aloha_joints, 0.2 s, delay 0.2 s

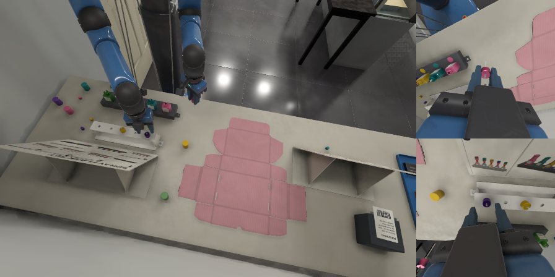R joints -39 27 63 0 -90 24, 480 112 123, 0 0 -100, 27 -96 0, 42. L joints 16 -18 124 0 -106 132, 311 280 161, 0 0 -100, 53 85 0, 21. Torso joints 845. Base. Camera 813 396 827, -44 -3 -90, -18 98 6
[0.272, -0.309, 2.162, 0.002, -1.855, 2.310, 0.23, -0.687, 0.476, 1.094, -0.001, -1.571, 0.415, 0.45, 0.845, 0.000, 0.000, 0.000]

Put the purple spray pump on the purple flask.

[0.271, -0.309, 2.161, 0.002, -1.855, 2.310, 0.13, -0.685, 0.475, 1.072, -0.001, -1.546, 0.417, 0.45, 0.845, 0.000, 0.000, 0.000]
